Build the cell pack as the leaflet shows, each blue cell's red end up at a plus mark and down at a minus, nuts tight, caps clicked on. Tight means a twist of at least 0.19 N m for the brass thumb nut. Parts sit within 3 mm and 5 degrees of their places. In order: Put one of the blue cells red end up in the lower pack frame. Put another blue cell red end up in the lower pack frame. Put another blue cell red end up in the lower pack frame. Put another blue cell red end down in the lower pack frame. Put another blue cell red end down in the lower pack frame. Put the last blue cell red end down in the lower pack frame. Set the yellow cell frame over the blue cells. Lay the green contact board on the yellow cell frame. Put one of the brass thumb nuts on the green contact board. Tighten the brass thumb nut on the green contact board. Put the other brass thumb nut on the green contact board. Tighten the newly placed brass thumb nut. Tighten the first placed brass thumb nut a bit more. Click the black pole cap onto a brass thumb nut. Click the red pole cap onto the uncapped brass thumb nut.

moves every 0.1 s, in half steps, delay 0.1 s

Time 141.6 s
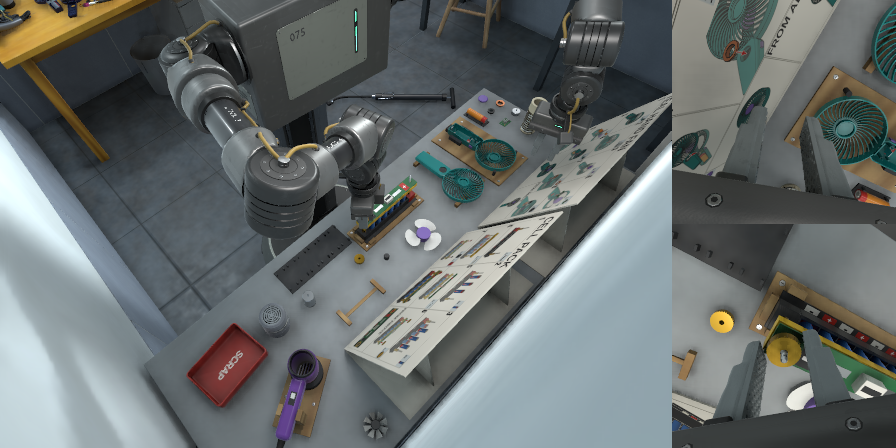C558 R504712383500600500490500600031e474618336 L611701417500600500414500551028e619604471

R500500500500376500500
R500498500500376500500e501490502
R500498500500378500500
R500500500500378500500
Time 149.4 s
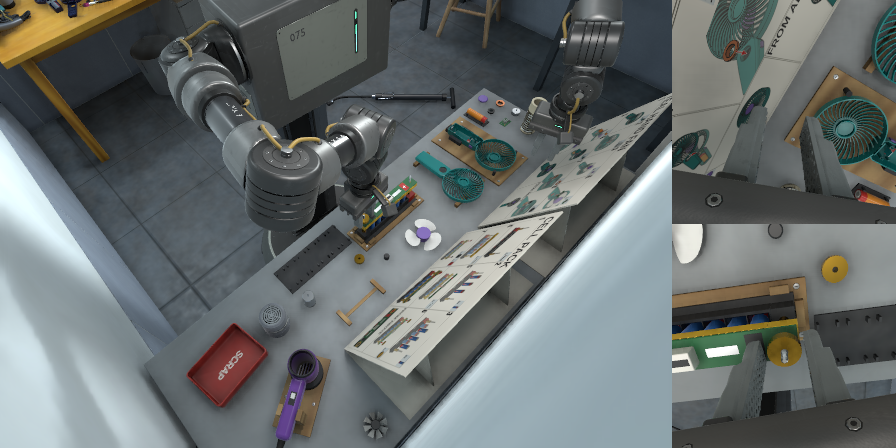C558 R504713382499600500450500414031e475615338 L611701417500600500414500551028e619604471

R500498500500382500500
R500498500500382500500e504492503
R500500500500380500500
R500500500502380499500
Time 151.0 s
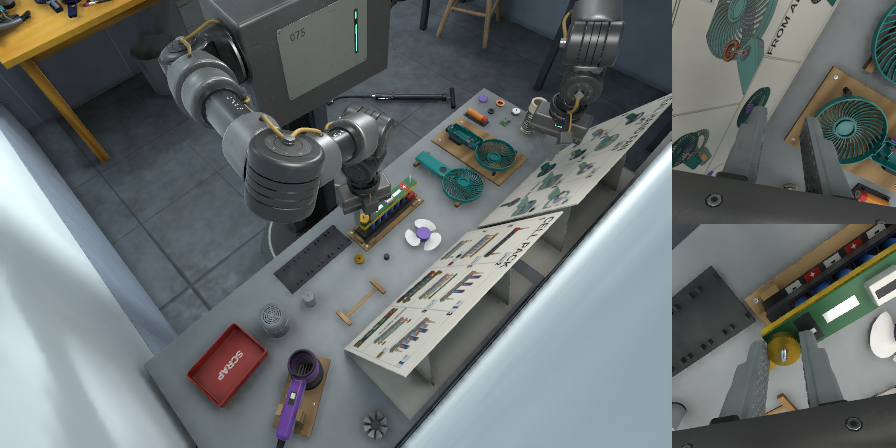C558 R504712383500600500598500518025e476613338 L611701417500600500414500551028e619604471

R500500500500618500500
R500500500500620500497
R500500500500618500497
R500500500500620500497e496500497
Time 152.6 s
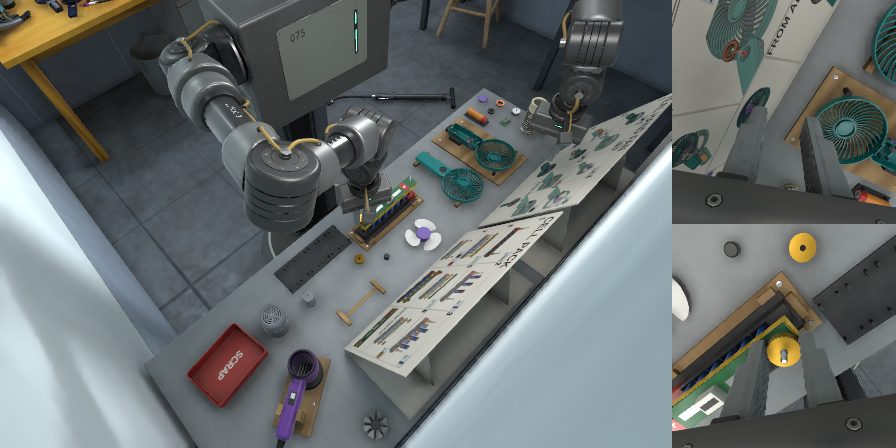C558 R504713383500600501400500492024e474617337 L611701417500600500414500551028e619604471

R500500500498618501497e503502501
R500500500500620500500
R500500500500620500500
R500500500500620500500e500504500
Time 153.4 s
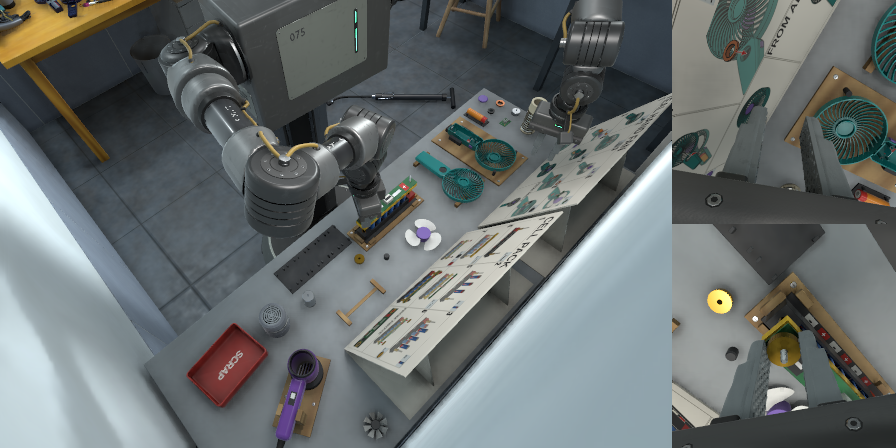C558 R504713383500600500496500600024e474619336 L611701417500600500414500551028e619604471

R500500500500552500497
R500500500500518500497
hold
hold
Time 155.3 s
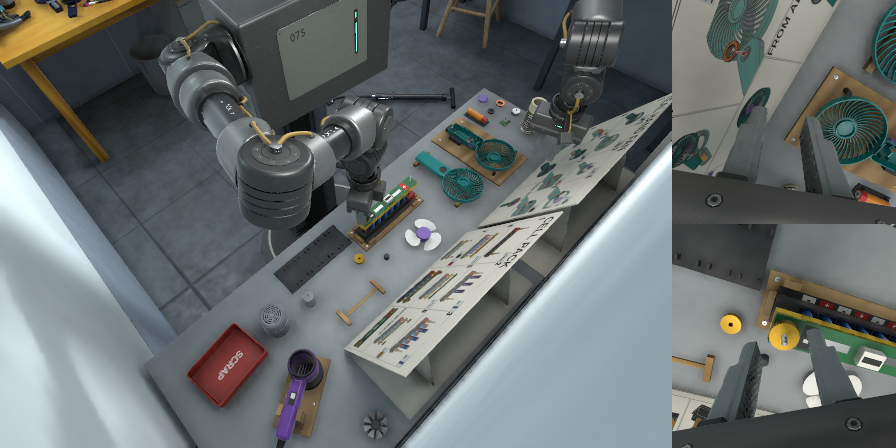C558 R504705382500600500527500596036e472610337 L611701417500600500414500551028e619604471

R493476477500456500500
R490484467500438500500
R486494462500426500500
R486500462500422500500
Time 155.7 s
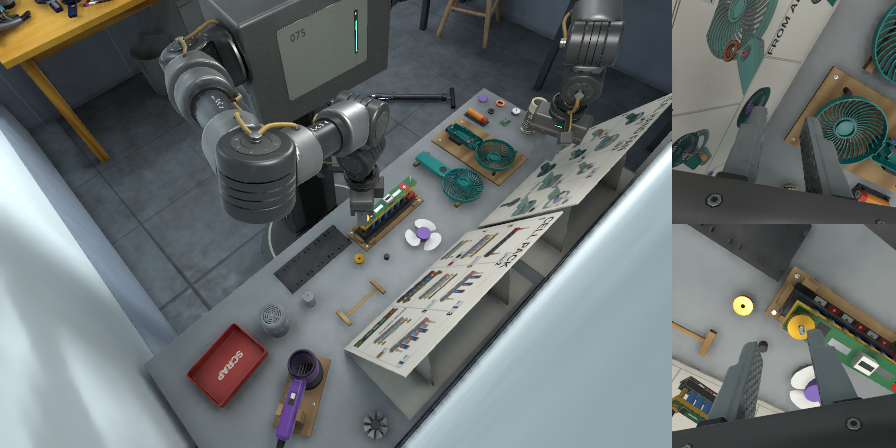C558 R502701377500600500490500599036e466607334 L611701416500600500414500551028e619604471

R483506466500420500500
R486520471500420500500e478512488
R490536471500418500500e486522489
R498556474500418500500
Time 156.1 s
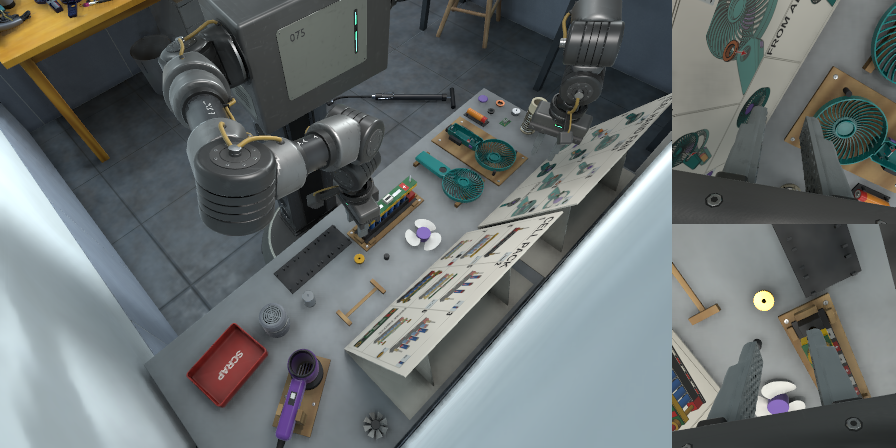C558 R499705371500600501439499580036e461610331 L611701417500600500414500551028e619604471

R505574475500420500500
R507574479499430498500
R507558483499446498500
R504536491499466498500
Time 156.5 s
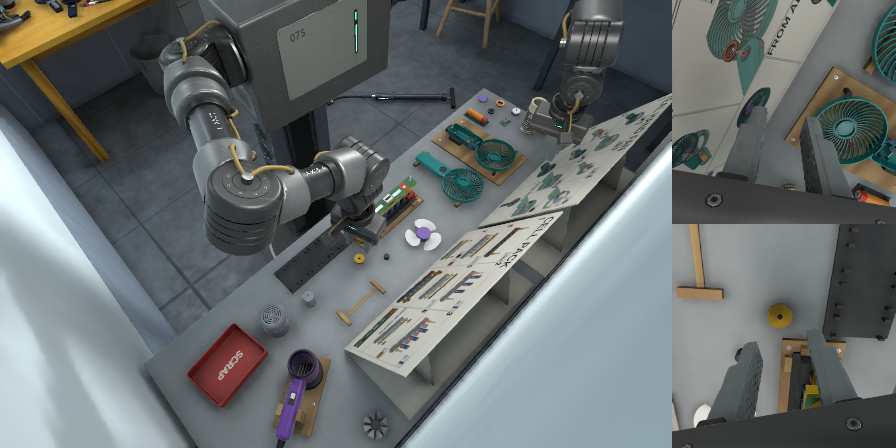C558 R500718366500600501410499543036e461620330 L611701416500600500414500551028e619604471

hold
hold
hold
hold
R500518500
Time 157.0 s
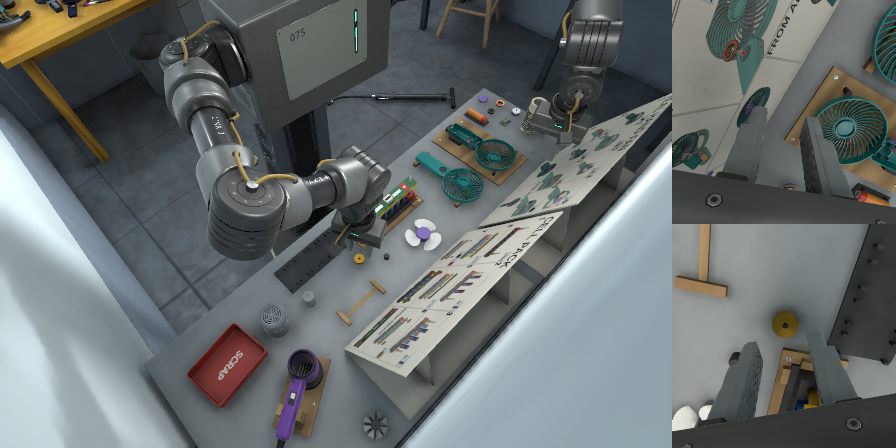C558 R501720366500600500407500537036e461622330 L611701417500600500414500551028e619604471

R498536501
R496548502
R498546501e512534505
R500538500
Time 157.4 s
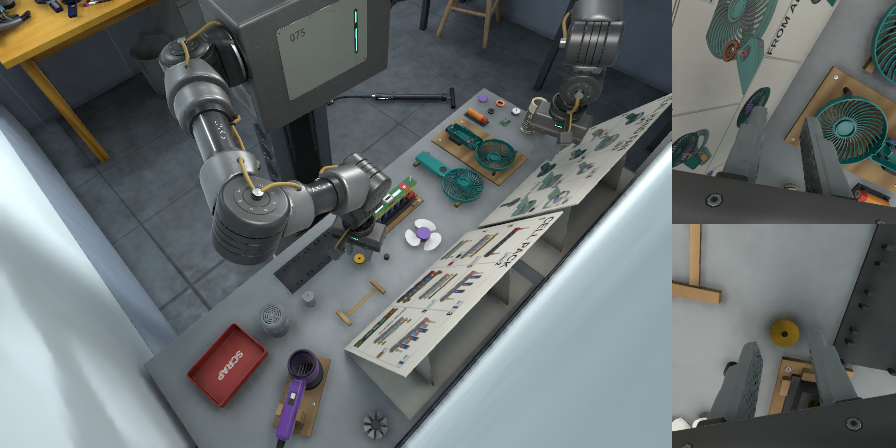C558 R500727366500600500407500537036e462628330 L611701417500600500414500551028e619604471

R500528500500500500500
R498514501
hold
hold
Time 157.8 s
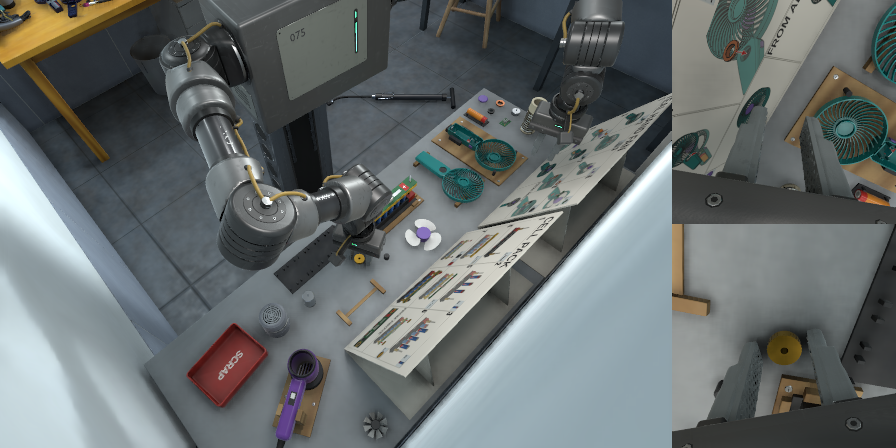C558 R500732366500600500407500537036e463631330 L611701417500600500414500551028e619604471

hold
R500500500500500500464
hold
hold
hold
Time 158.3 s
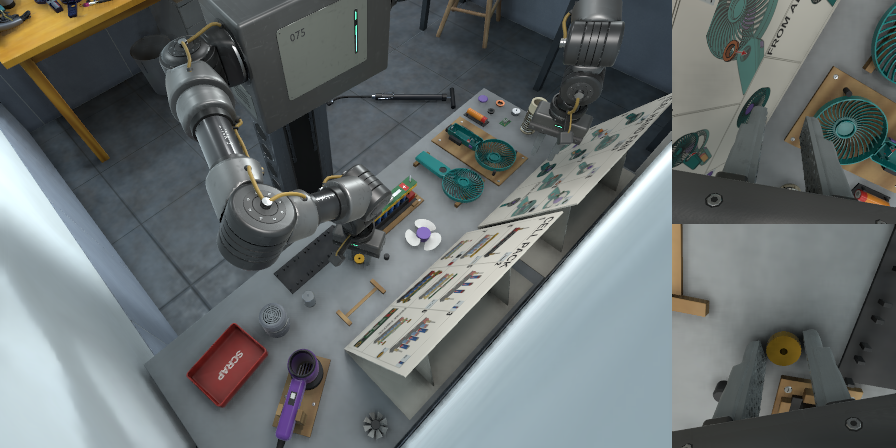C558 R500732366500600500407500537024e463631330 L611701417500600500414500551028e619604471

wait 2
R500496500
R500482500
R500462500500498500500
R505440502500490500500
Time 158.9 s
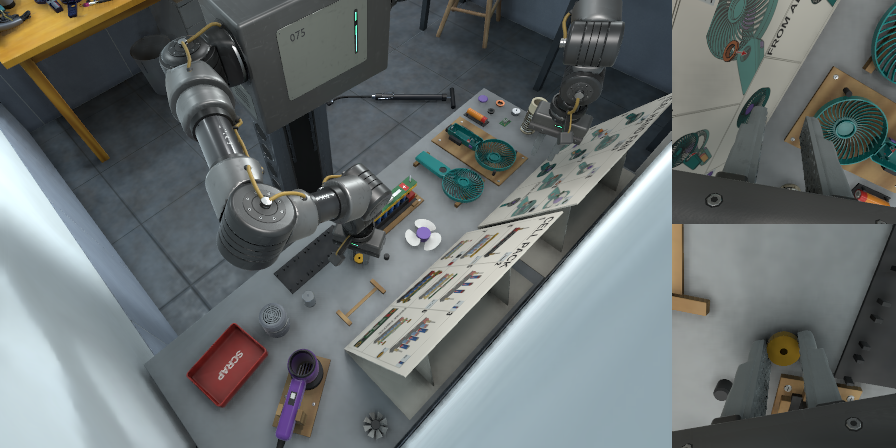C558 R500730366500600500407500537023e462628330 L611701416500600500414500551028e619604471

R510428506500476500500
R518440509500454500500
R524458512498436501500e526458516
R530474514499426503500e535466520
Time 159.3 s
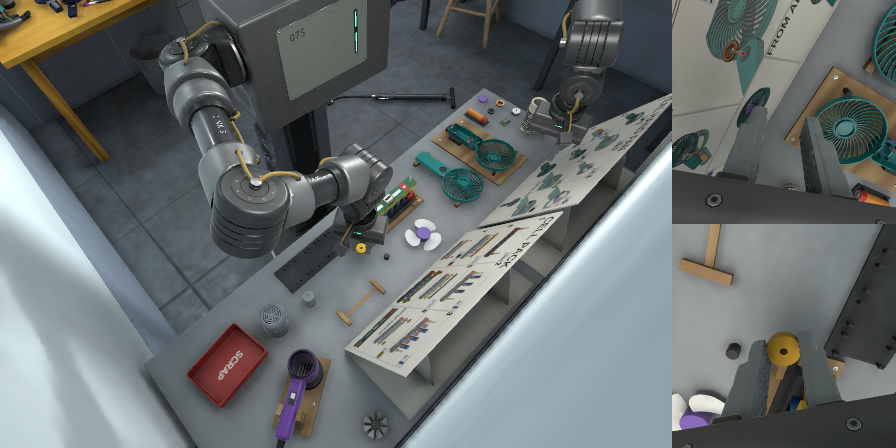C558 R503718367500600500401500516023e464619331 L611701417500600500414500551028e619604471

R534476514500420500500e533468521
R532478515500420500500
R531474513500420500500
R530476516500420500500
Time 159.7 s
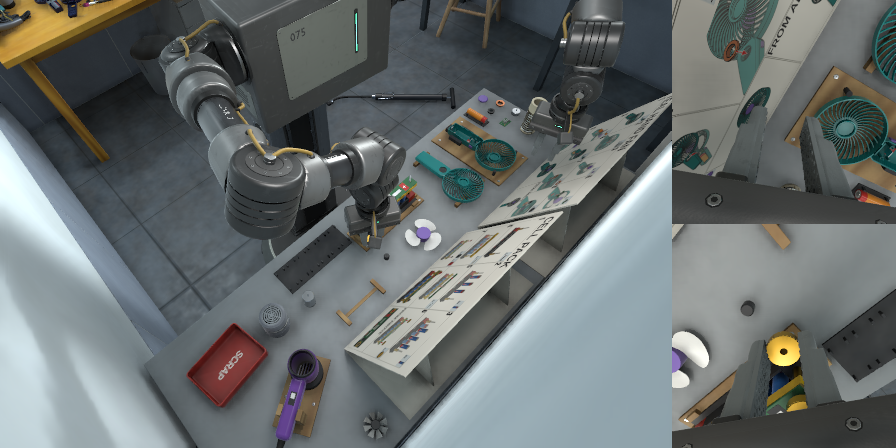C558 R509713370500600500407499464023e471613335 L611701417500600500414500551028e619604471

R532476515502420499500
R532476515502420499500
R531476513500422500500e522468522
R528478515499420498500
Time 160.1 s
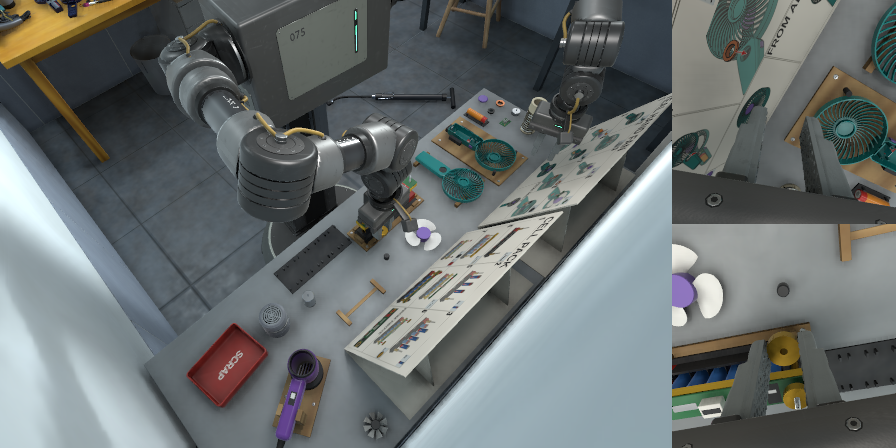C558 R515708373500600500439500421023e475608339 L611701417500600500414500551028e619604471

R526482516499420498500
R521488519500420500500
R516492519500420500500
R513494518500420500500
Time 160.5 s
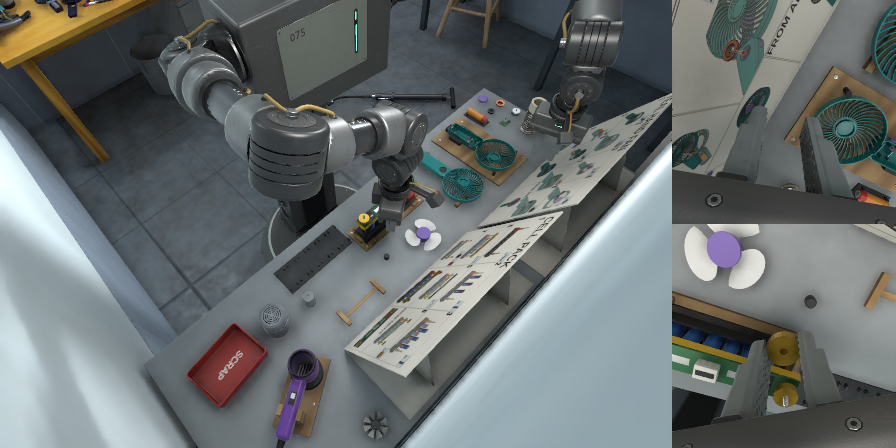C558 R520705376500600500490500401023e480604344 L611701417500600500414500551028e619604471

R513492518500420500500e517480520
R513494521500420500500e518478522
R513494521500420500500
R513494521500420500500
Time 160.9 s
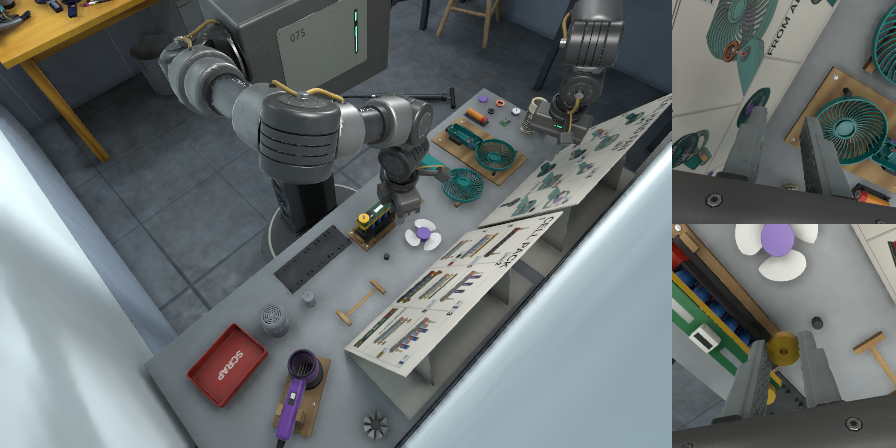C558 R523704380500600500543499410023e483601348 L611701417500600500414500551028e619604471

R513492518500420500500
R513492521500422500500
R513492525500422500500
R513492534500420500500
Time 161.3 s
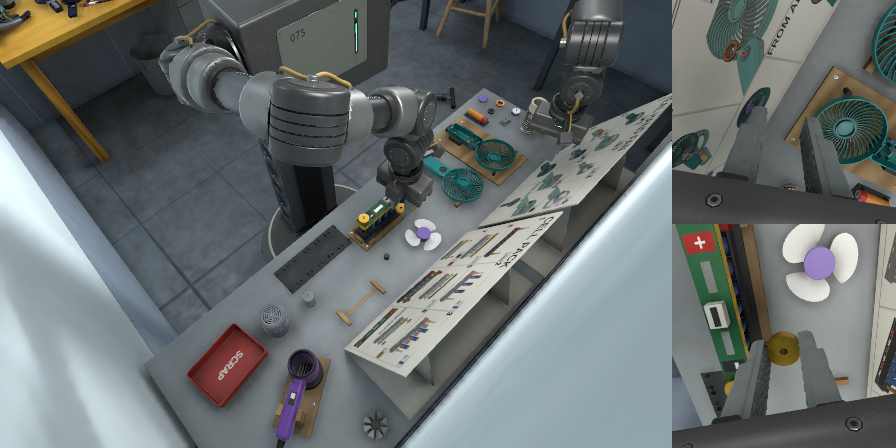C558 R526703384501600500583499445023e487598352 L611701416500600500414500551028e619604471

R514490542500420500500
R516488550500420500500e528478542
R515488553500420500500e528474546
R514488554501420502500
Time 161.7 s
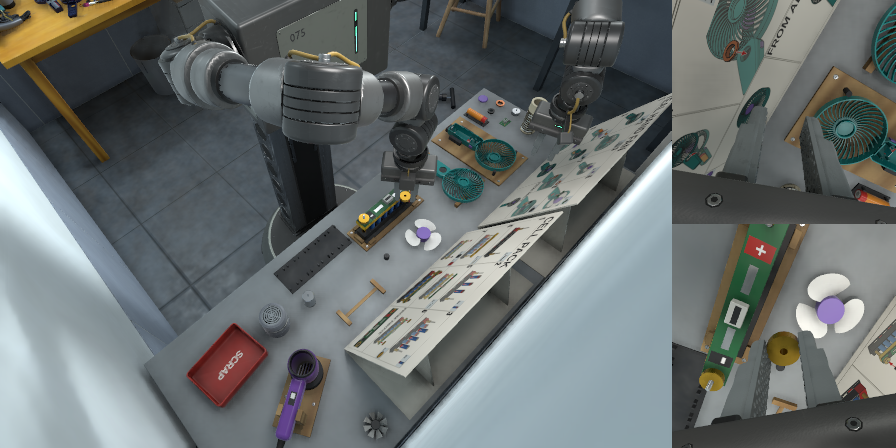C558 R529701392501600500600499496023e492594360 L611701416500600500414500551028e619604471

R514488554501420502500
R513488552500422500500
R513490552502422499500
R513494547502426499500
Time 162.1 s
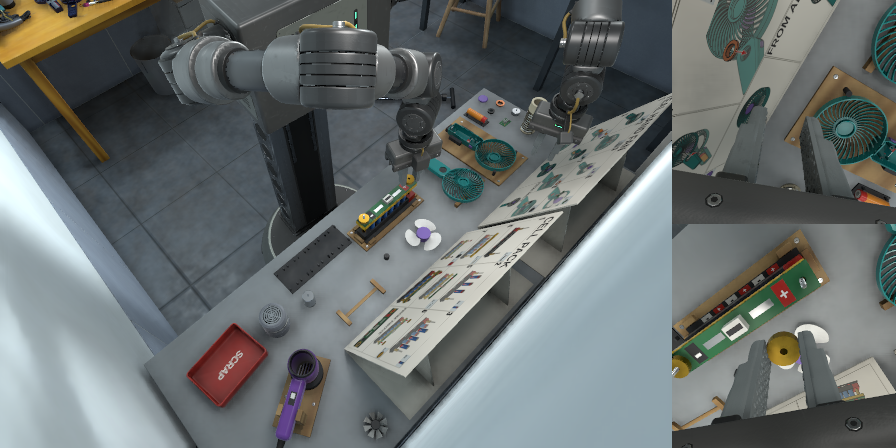C558 R531699403500600500587500549023e497591368 L611701417500600500414500551028e619604471

R512502541500436500500
R508512529500456500500
R504516516500476500500
R500512504
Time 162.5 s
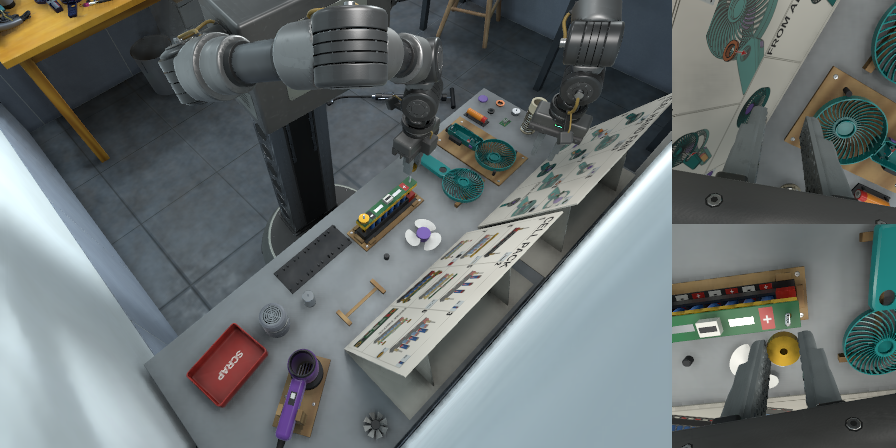C558 R534700410500600500562500578023e500591374 L611701417500600500414500551028e619604471

hold
R500500500500500500500
hold
hold
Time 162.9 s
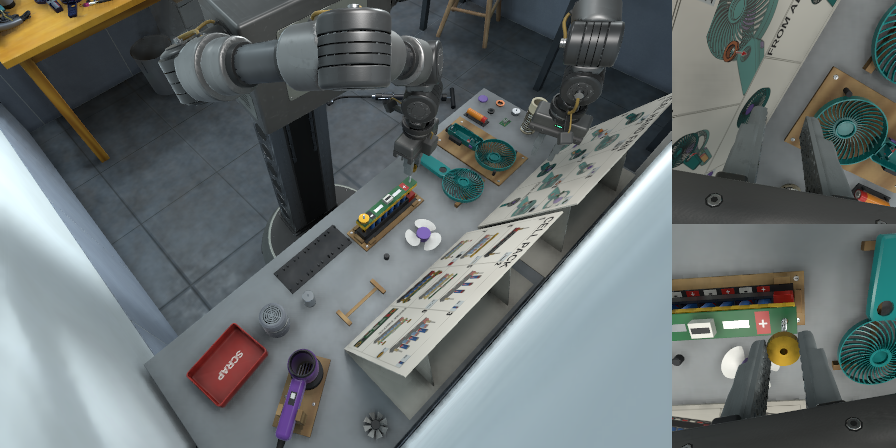C558 R534701410500600501561500579023e501592374 L611701416500600500414500551028e619604471

R500508500
R500518500
R500524500
R500524500
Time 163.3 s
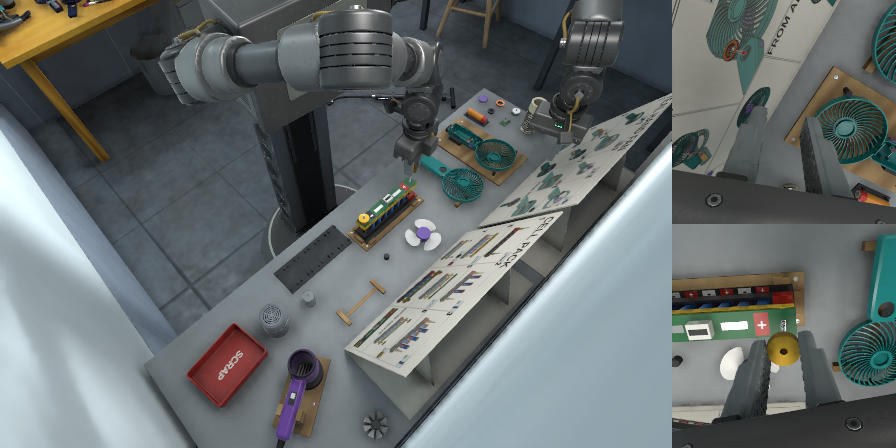C558 R534703410500600500561500579023e502594374 L611701417500600500414500551028e619604471

R500522500
R500520500
R500514500499498498500
R500510500
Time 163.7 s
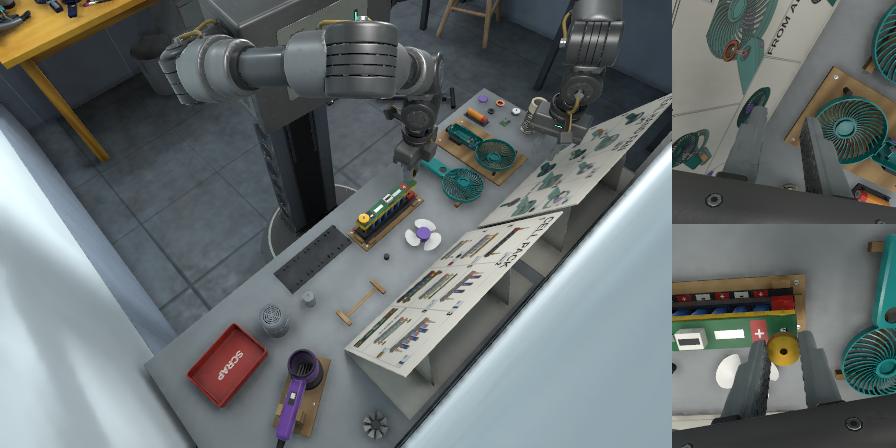C558 R534707410500600500561500579023e503597374 L611701417500600500414500551028e619604471

hold
R500504500
hold
hold
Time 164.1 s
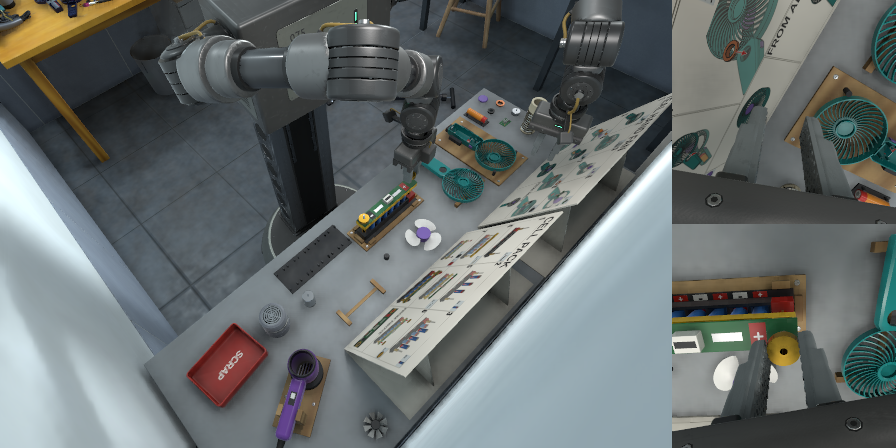C558 R534708410501600500560500580023e504598374 L611701417500600500414500551028e619604471

hold
R500506500500500500506
R500514500
R500520500
R500520500500508500500e505530488
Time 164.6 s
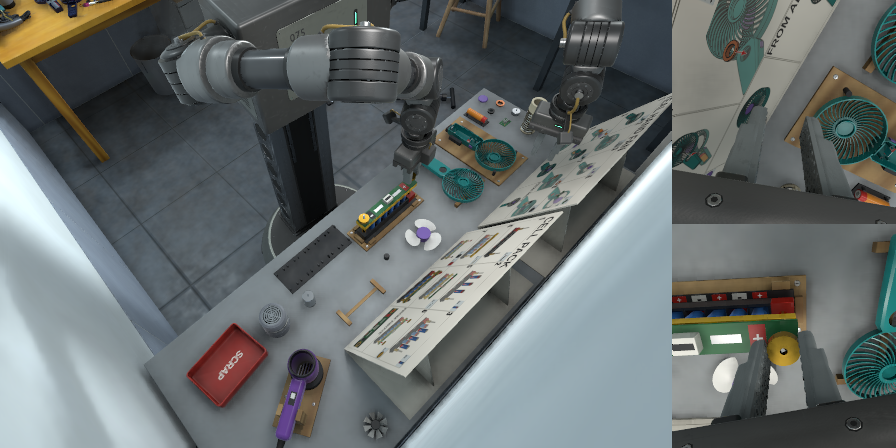C558 R534710410500600500560500580024e504600374 L611701417500600500414500551028e619604471

R498514501500546500500e502536481
R498506501500590500500e498538474
R500504500500616500500
R500504500500624500500
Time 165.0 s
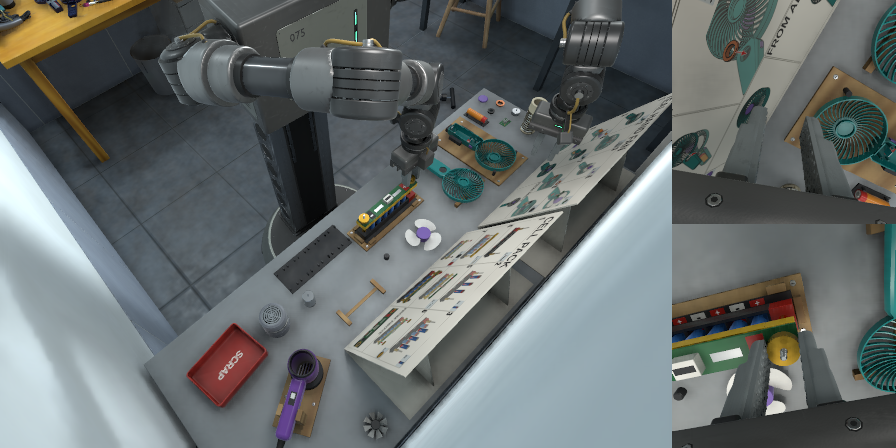C558 R534712410500600500586500551024e504606370 L611701417500600500414500551028e619604471

R501504502500624500500
R501504502500624500500
R501504502500624500500
R501504502499622498500e498524487
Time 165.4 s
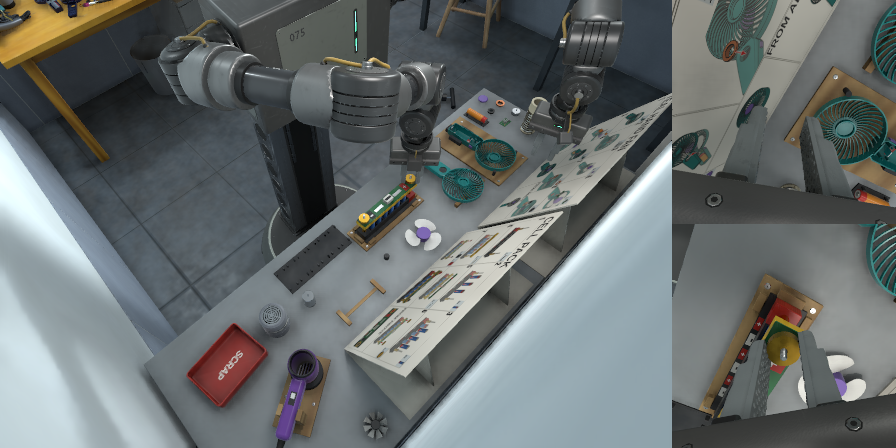C558 R534712410500600499596500471024e504612367 L611701417500600500414500551028e619604471

R501504502499624498500
R501504502499624498500
R501504502502624499500e498518492
R502504499502624499500
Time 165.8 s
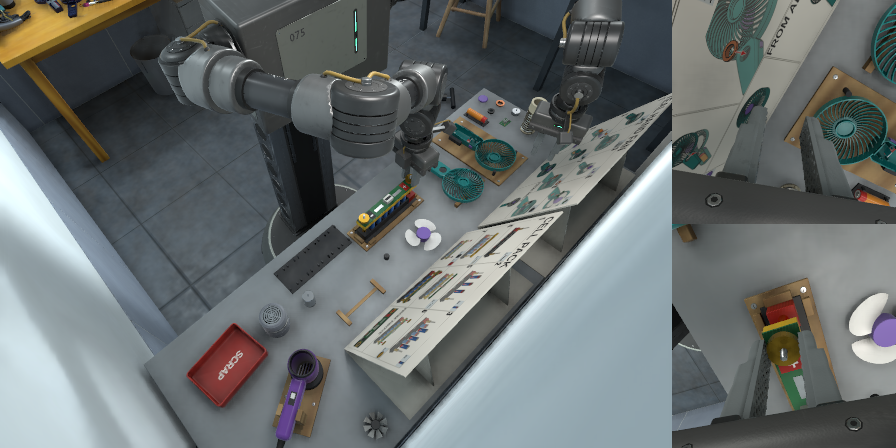C558 R533712410500600499543499410024e503616365 L611701417500600500414500551028e619604471

R502504499500622500500
R502502499500624500500e498524492
R502502499500624500500e499512498
R502502499500624500500
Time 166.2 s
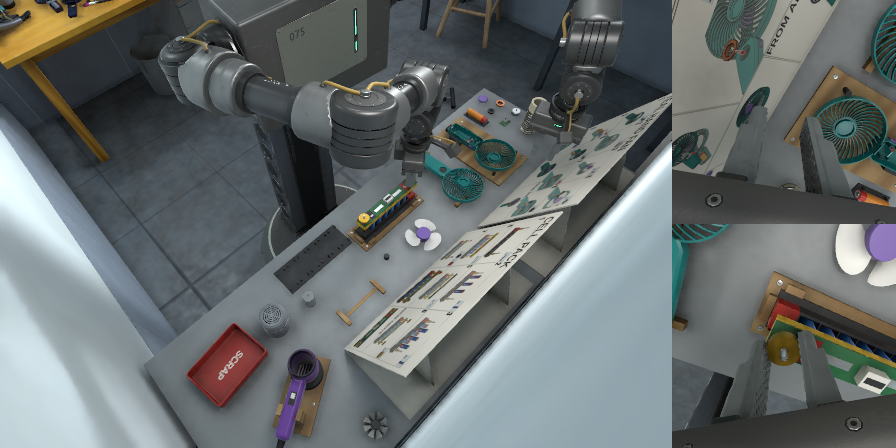C558 R534712410499600500462500407024e503619364 L611701417500600500414500551028e619604471

R500502500497624499500e502494504
R502502499499626498500e501496502
R502502499500624500500
R502502499500622500500e500498500
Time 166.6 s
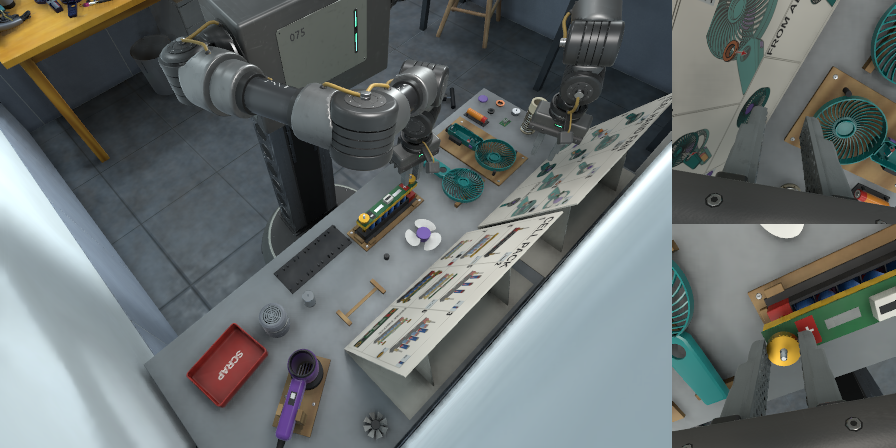C558 R534712410500600500406500466024e503619364 L611701417500600500414500551028e619604471

R500502500500622500500e500498500
R500502500500624500500
R500502500500622500500e499500498
R499502498500622500500e500496500
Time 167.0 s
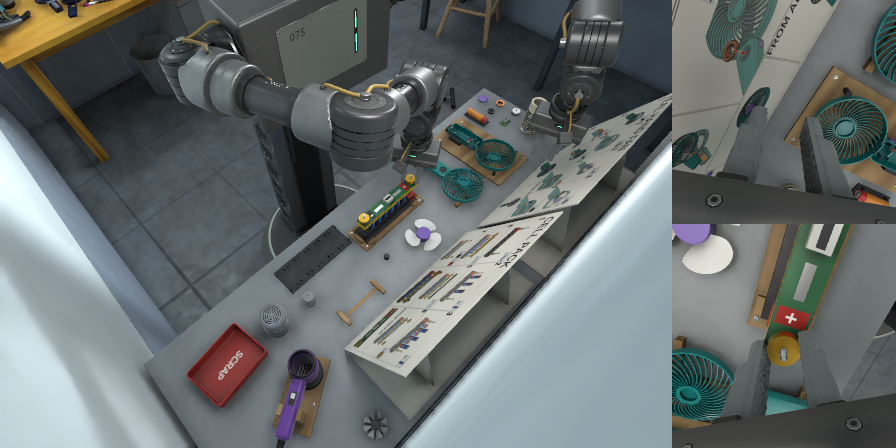C558 R534712410500600500412500547024e503619364 L611701417500600500414500551028e619604471

R500502500500622500500
R500502500500622500500e499500498
R500502500500624500500e500498500
R500502500500616500500
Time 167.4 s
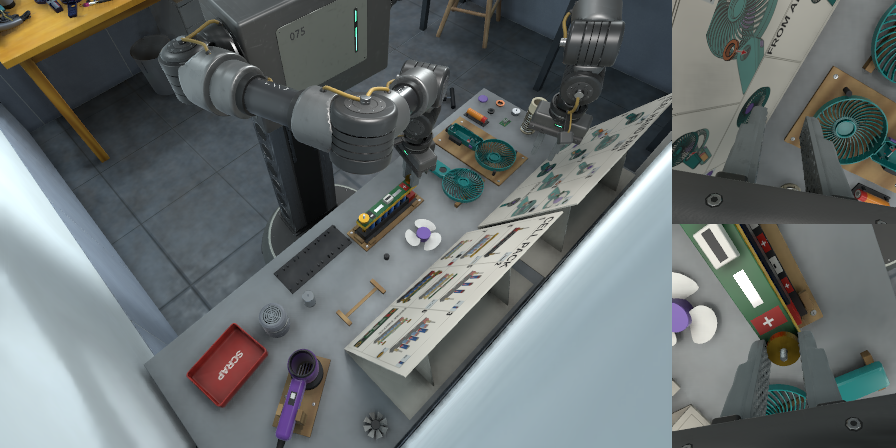C558 R534712410500600500475500597024e503619364 L611701417500600500414500551028e619604471

R500502500500576500500
hold
R500502500500506500500
hold
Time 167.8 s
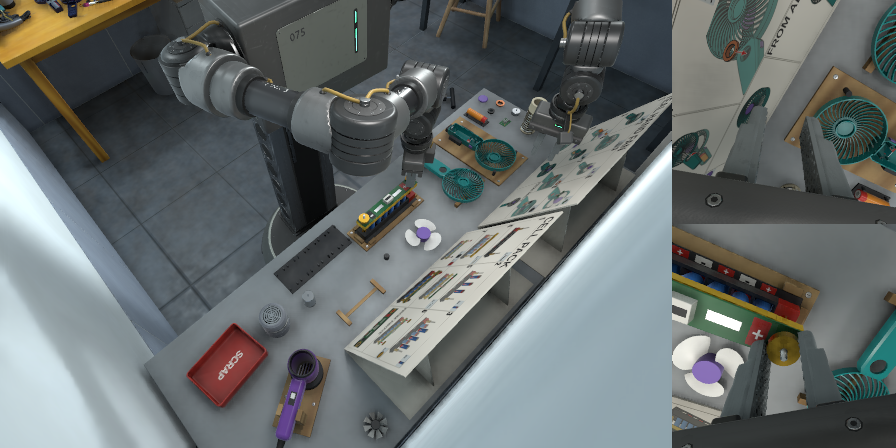C558 R534712410500600500519500598024e503621363 L611701417500600500414500551028e619604471

hold
R500502500500500500515
R500502500500500500507
hold
R500502500500498500500
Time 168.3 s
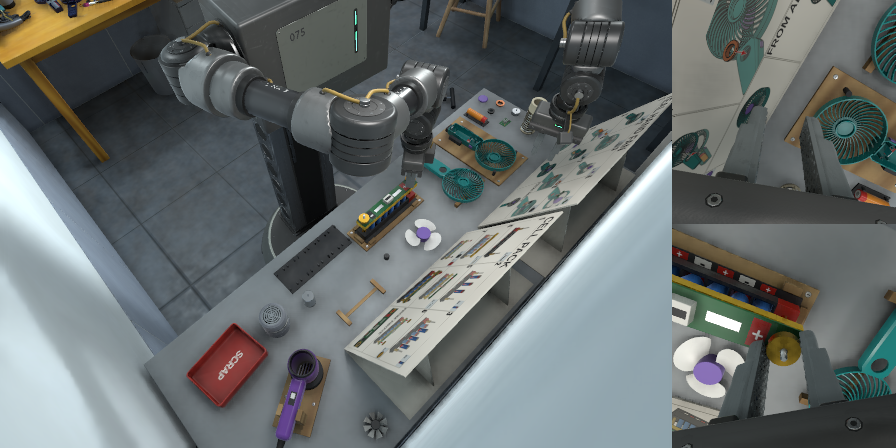C558 R534713410500600500520500598031e503621363 L611701417500600500414500551028e619604471

R498500501500474500500e501490502
R498500501500430500500
R498498501500394500500
R500500500500378500500e502474508
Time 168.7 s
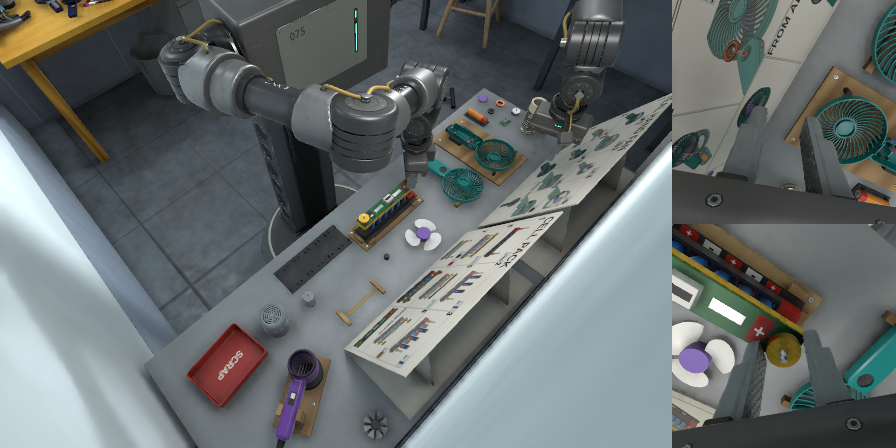C558 R534713410500600500481500598031e503618364 L611701417500600500414500551028e619604471

R500498500500378500500
R500498500500378500500
R500498500500378500500e502472513
R499500498500378500500
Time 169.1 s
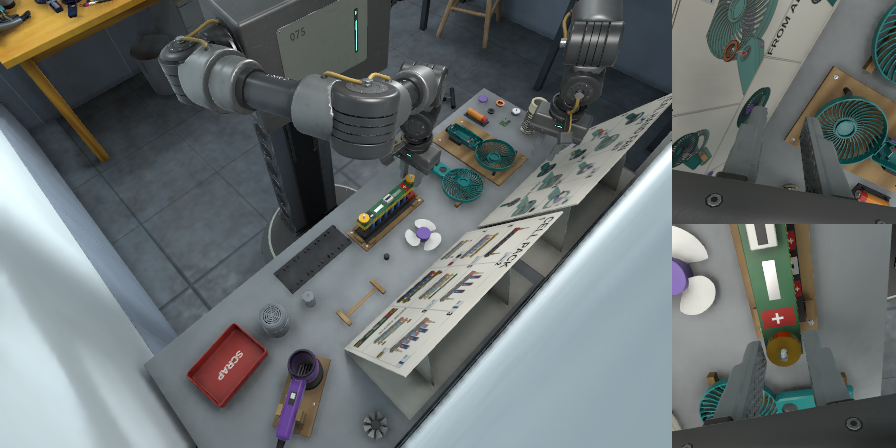C558 R534712410500600500414500552031e504613366 L611701417500600500414500551028e619604471

R499500498500378500500
R498500501500376500500e504472516
R500500500500376500500
R500500500500378500500
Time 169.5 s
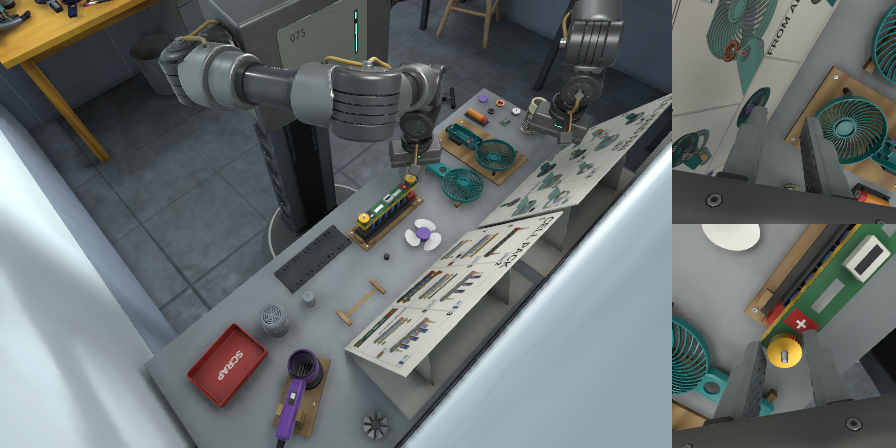C558 R534713410500600500404500471031e504608369 L611701417500600500414500551028e619604471

R500498500500378500500e500498500
R498498501500378500500
R500500500500378500500e499502498
R500500500500378500500
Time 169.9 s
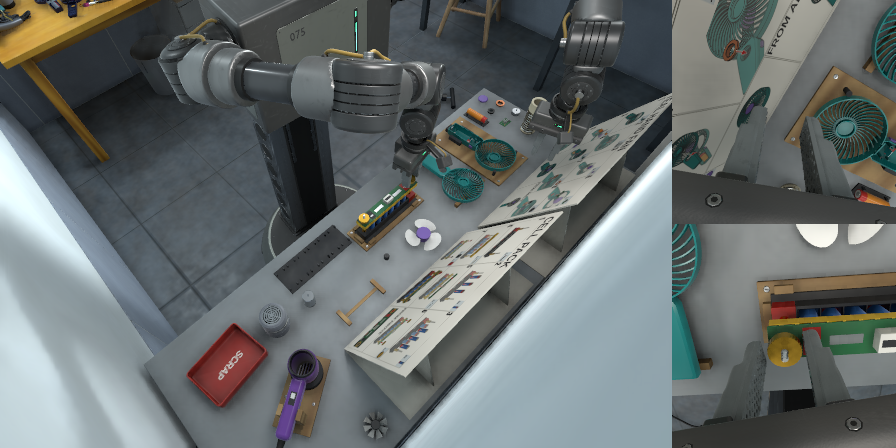C558 R534712410500600500457499410031e504607370 L611701416500600500414500551028e619604471

R500500500500378500500e499494503
R500498500500376500500e498500496
R500500500500376500500
R500500500500378500500e499508494
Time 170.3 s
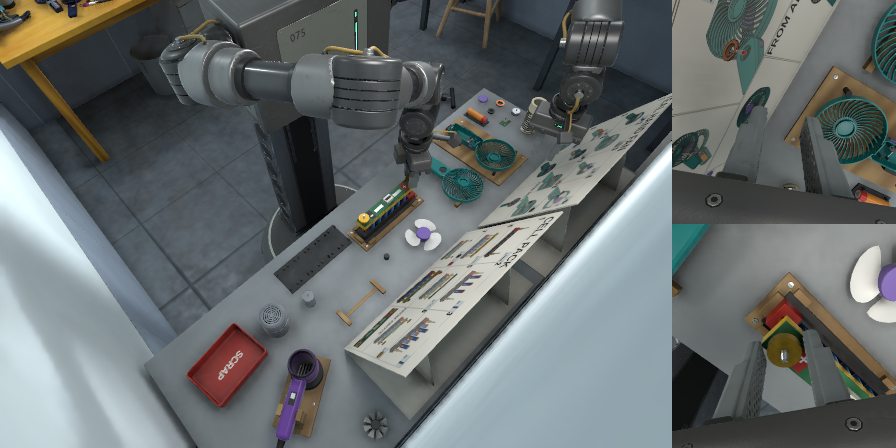C558 R534712410500600500538500407031e504606370 L611701417500600500414500551028e619604471

R499500498500378500500
R500500500501378502500e500498500
R500500500500378500500e500500500
R499498503500378500500
